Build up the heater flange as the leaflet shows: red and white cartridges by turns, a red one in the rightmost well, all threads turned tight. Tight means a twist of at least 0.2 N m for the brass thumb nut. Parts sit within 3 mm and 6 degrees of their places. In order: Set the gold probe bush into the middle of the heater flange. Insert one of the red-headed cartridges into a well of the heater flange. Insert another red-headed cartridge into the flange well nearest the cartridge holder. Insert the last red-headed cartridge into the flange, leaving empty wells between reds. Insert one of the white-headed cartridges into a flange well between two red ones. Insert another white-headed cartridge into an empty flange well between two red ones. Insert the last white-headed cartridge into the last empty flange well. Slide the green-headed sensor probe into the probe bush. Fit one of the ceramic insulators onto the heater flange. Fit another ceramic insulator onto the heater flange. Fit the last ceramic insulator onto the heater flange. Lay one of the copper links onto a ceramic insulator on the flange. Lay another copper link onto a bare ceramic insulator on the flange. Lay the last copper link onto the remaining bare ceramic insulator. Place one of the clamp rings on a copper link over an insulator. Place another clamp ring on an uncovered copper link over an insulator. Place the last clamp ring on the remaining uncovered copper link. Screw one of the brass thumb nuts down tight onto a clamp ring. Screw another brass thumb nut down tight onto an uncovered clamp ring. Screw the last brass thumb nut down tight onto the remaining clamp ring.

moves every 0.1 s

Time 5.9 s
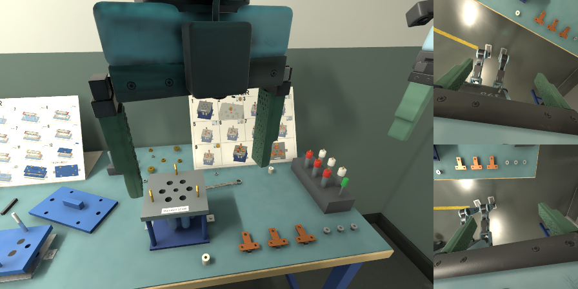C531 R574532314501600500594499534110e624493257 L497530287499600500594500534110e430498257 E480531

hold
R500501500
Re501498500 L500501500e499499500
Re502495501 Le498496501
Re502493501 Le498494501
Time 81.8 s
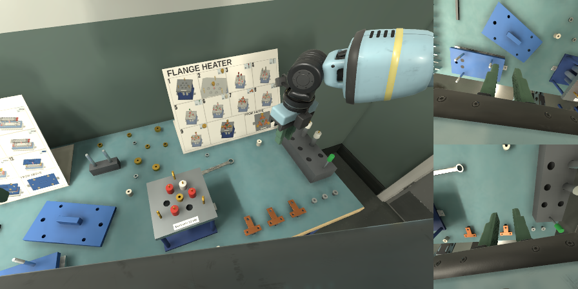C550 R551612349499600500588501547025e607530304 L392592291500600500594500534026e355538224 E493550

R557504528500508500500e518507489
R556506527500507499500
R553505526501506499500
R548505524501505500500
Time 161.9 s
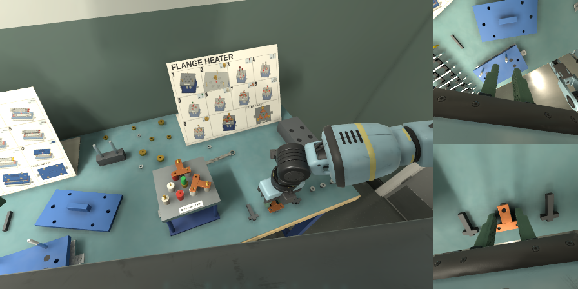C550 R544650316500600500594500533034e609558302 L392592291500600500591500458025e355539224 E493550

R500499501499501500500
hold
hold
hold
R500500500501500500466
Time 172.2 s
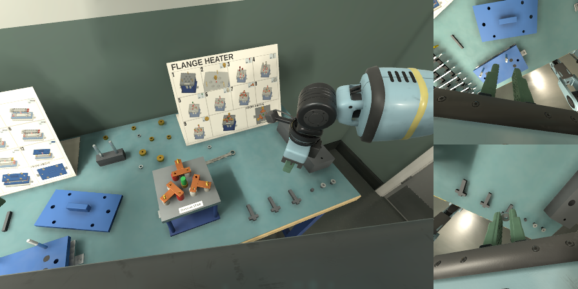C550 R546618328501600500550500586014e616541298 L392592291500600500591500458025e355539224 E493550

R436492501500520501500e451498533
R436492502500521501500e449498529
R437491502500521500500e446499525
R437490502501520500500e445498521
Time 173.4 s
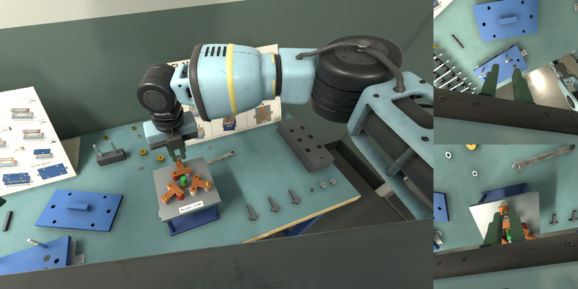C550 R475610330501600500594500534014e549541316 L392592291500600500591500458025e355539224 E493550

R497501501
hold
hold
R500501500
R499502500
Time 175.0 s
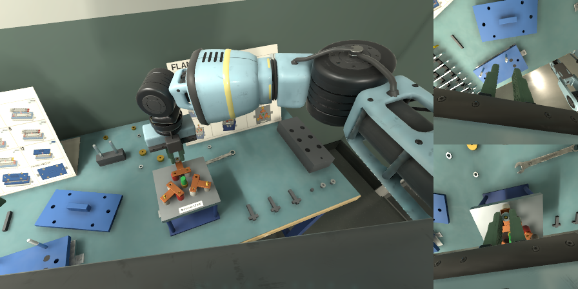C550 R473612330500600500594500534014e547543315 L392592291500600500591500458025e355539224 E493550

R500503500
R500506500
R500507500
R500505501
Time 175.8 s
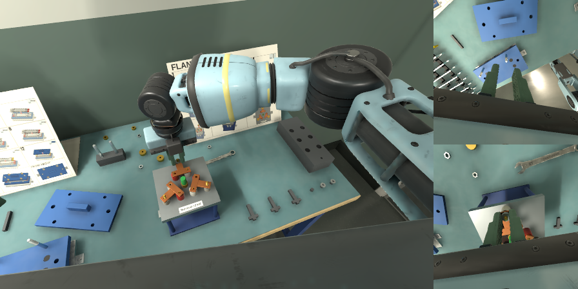C550 R473615330500600500594500534014e547544315 L392592291500600500591500458025e355539224 E493550

hold
R500503500500500500500
hold
R502489500500501500500
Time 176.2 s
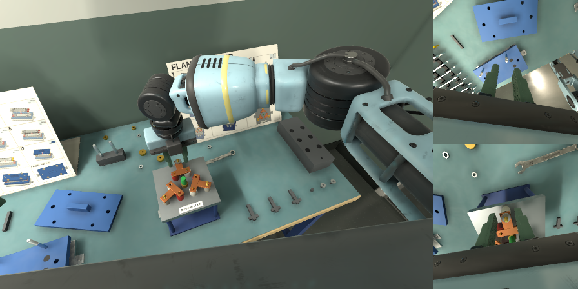C550 R474615330500600499594500534032e547545315 L392592291500600500591500458025e355539224 E493550

R504472500500503500500
R513467500500505500500
R528478500500507500500e529482503
R543493501500510500500
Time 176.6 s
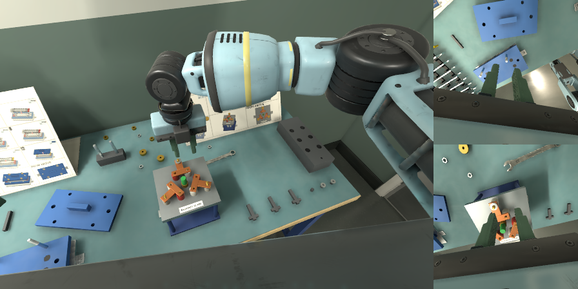C550 R482604331500600500597500525032e554538317 L392592291500600500591500458025e355539224 E493550

R554504501500512500500
R560511500500513500500
R560513500500514500500e556501494
R560513500500515500500e554500490
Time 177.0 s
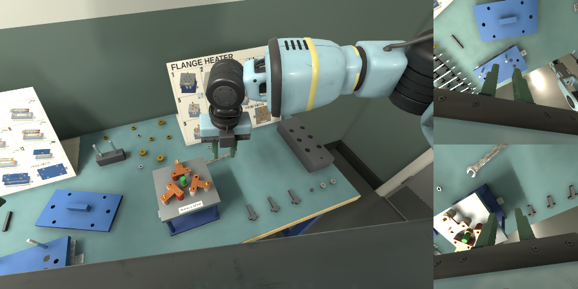C550 R508608330500600500600500505032e578538315 L392592291500600500591500458025e355539224 E493550

R560512500500516499500e553503485
R561512500499517500500e553504481
R561512501499517500500
R562513500500517499500
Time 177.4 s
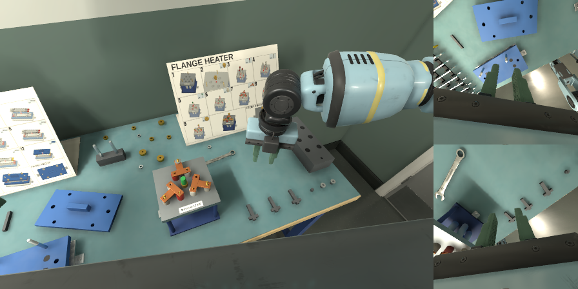C550 R532613330500600499598500482032e602539307 L392592291500600500591500458025e355539224 E493550

R560511500501517499500
R560512500500517500500
R561513501500516500500e539503466
R561513500500515499500
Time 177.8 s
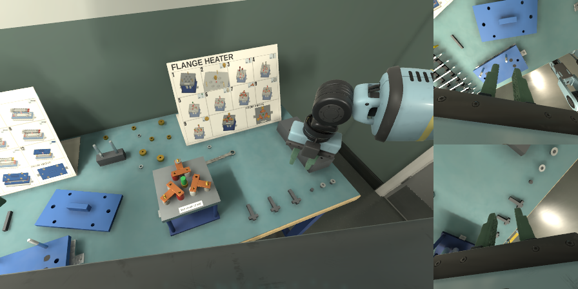C550 R558619331500600500591500458032e622542293 L392592291500600500591500458025e355539224 E493550

R560512500500514500500
R557517500500513500500
R548522500500511499500
R533528500500508499500
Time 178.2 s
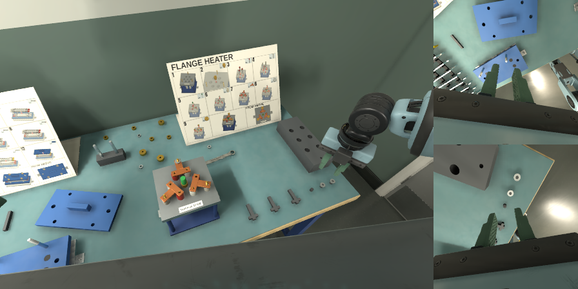C550 R582626331500600500581500441032e633545280 L392592292500600500591500458025e355539224 E493550

R518534501500506500500e501508499
R507529501500504500500e497505505
R501513500e498503503
hold
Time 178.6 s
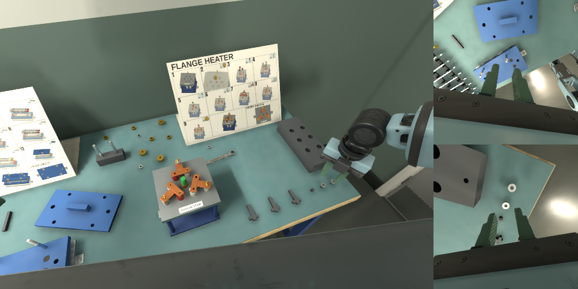C550 R587637331500600500577500436032e633548280 L392592291500600500591500458025e355539223 E493550

R500500499
hold
R500509500
R499524500
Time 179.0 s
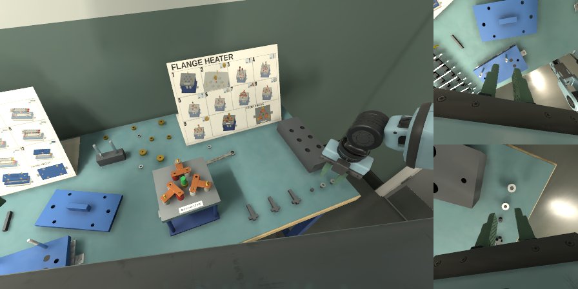C550 R587640331500600500577500436032e633548280 L392592291500600500591500458025e355539224 E493550

R499531499
R500527499501501500500
R500517500
R500507500500500500500
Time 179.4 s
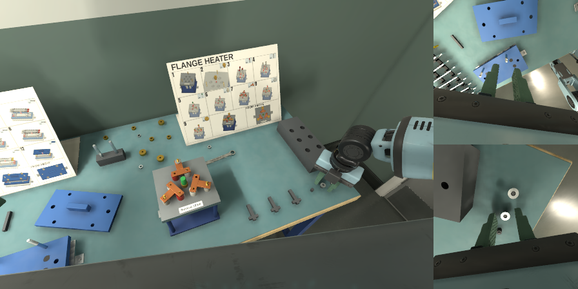C550 R587650330500600500576500435032e630553283 L392592291500600500591500458025e355539224 E493550

hold
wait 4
R500499501
hold
R500500500
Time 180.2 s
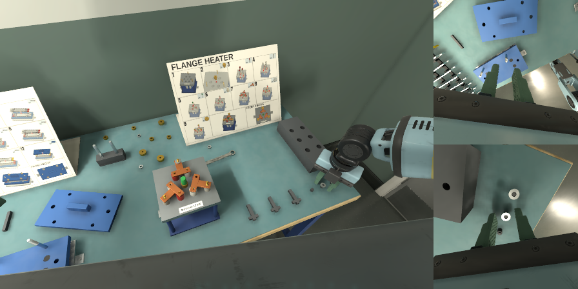C550 R587649331500600500576500435032e630553283 L392592291500600500591500458025e355539224 E493550

hold
hold
hold
R500500500500500500468
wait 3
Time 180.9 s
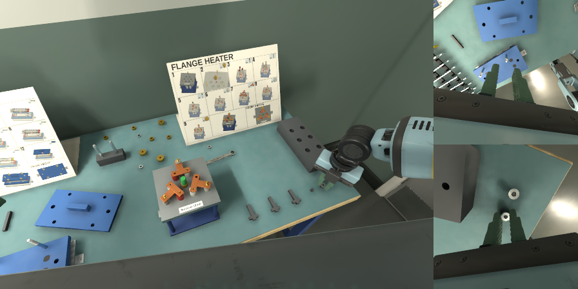C550 R587650331500600500576500435014e630553283 L392592291500600500591500458025e355539224 E493550

hold
hold
R500491500
R500475500
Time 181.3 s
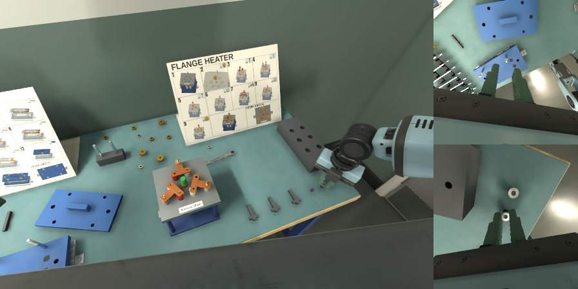C550 R587647331500600500576500435014e630552282 L392592291500600500591500458025e355539224 E493550

R497459500e508483491
R490449498e507481492
R477450495e502484499
R462460491e494488510
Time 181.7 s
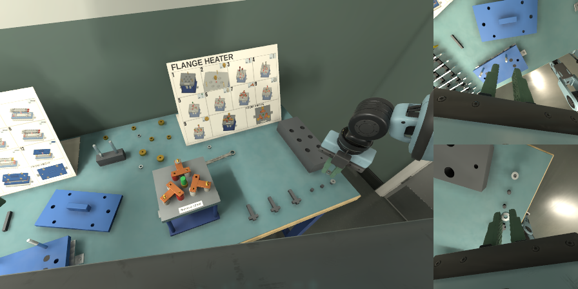C550 R580626329500600501576500435014e633545279 L392592291500600500591500458025e355539224 E493550

R449471489e485491521
R443482488e477494529
R441489487e472496533
R440491486e467497535
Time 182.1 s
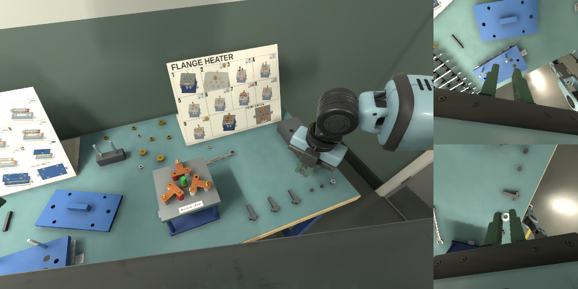C550 R555618323501600500576499436014e624542291 L392592291500600500591500458025e355539224 E493550

R440491486e463496534
R441491487e458497532
R440491487500500501500e454497531
R440491486e451497528
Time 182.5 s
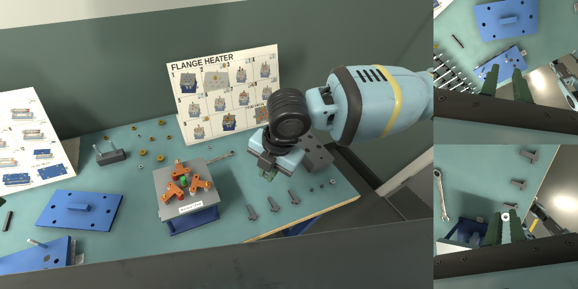C550 R529614317501600500576499436014e605540306 L392592291500600500591500458025e355539224 E493550

R440491486e448498525
R440490487e445497521
R441491486e444498516
R441490487e443497511
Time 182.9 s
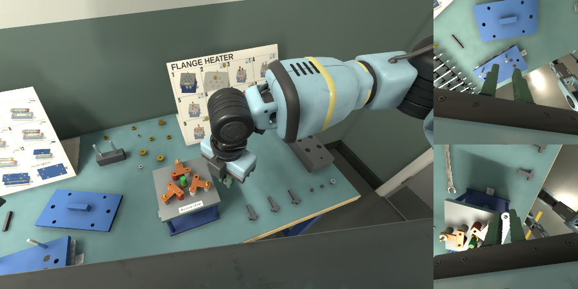C550 R503610312501600500576499436014e581540315 L392592291500600500591500458025e355539224 E493550

R441491487e442498507
R440493486e442500503
R443494487500500501500e445500499
R448497487e449502495
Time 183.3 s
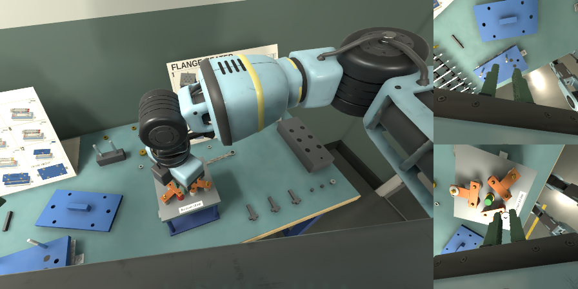C550 R480607306501600499576499435014e555539316 L392592291500600500591500458025e355539224 E493550

R461503490e462505494
R477507495e477505496
R490509498
hold
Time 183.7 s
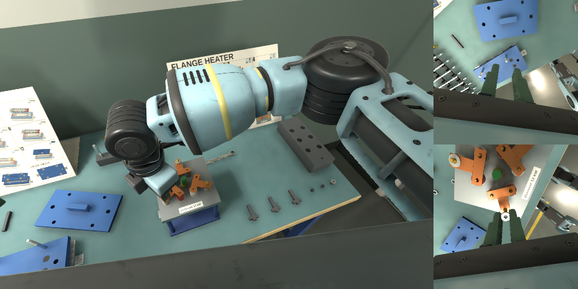C550 R469609303500600499576499435014e543541314 L392592291500600500591500458025e355539223 E493550

hold
hold
hold
R501502501
R501503501
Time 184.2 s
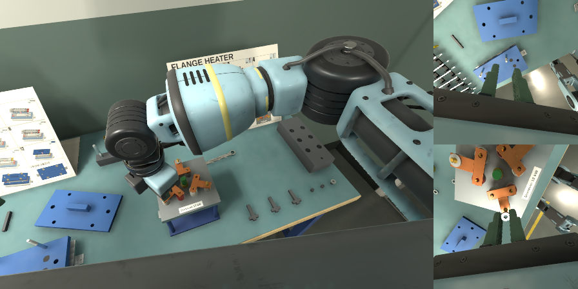C550 R469610303500600499576500436014e543541314 L392592291500600500591500458025e355539223 E493550

R501504500
R500504500
R500503500
R500502500
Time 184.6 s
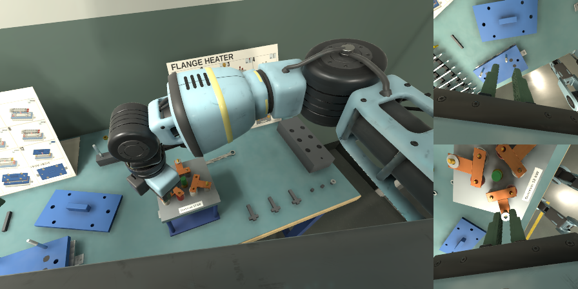C550 R469611303500600499576500435014e543542314 L392592291500600500591500458025e355539223 E493550

R500503500
R500503500
hold
hold
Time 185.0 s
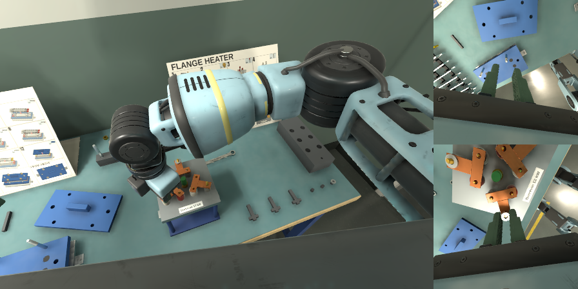C550 R469612303500600499576500435014e543543314 L392592291500600500591500458025e355539223 E493550

R500503500
R500506500
R500507500
R500506500
